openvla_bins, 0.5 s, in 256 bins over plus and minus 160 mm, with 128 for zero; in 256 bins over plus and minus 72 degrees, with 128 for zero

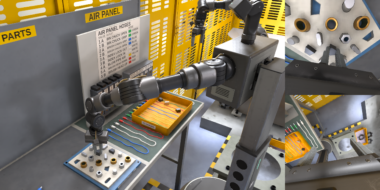R 416 -395 1840, -2 87 50, 70 -34 62, 110. L -232 294 1268, -2 87 50, -100 -5 6, 19. Base. Camera 936, 2 -87 -50

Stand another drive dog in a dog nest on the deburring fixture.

128 128 128 128 128 128 255 128 131 129 128 128 129 79 128 128 128
